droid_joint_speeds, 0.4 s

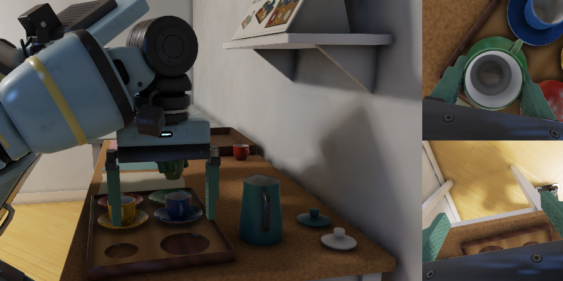R joints 154 88 -93 104 -82 115 -73, 392 -531 181, 0 0 -100, -100 0 0, 110. L joints 122 23 -76 117 80 -82 32, 456 -21 106, 21 -37 -91, -88 -48 -1, 58. Torso joints 281. Base. Camera 352 -1037 378, 19 96 -20, 98 -20 0

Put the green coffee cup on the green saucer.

[0.00, 0.00, 0.00, 0.00, 0.00, 0.00, 0.00, 0.00, -0.09, -0.01, -0.14, 0.06, -0.16, 0.12, 0.03, 0.52, -0.002, 0.000, 0.000, 0.000]
